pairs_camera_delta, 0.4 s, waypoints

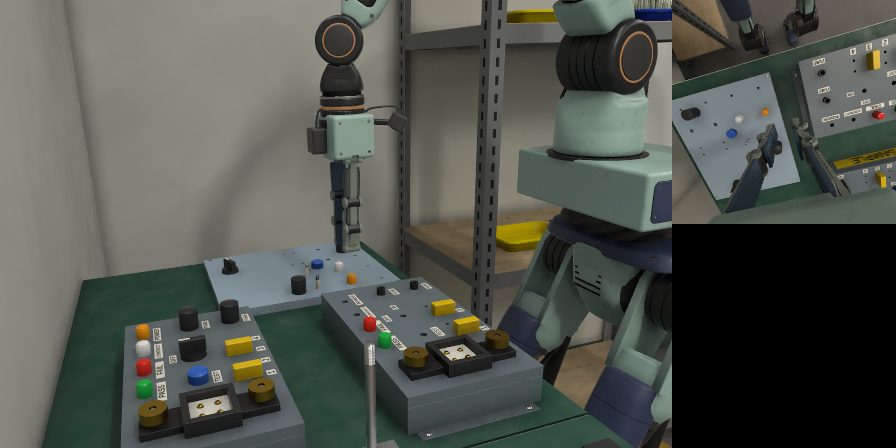R 16 16 852, 4 96 27, 33 24 -91, 27. Base. Camera 348, -3 -96 -28

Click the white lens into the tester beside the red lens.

position x=-12 y=+9 z=+92 rotation rx=+0.3 ry=+0.0 rz=+0.1 | base forward=+0 left=+0 turn_left=+0.0
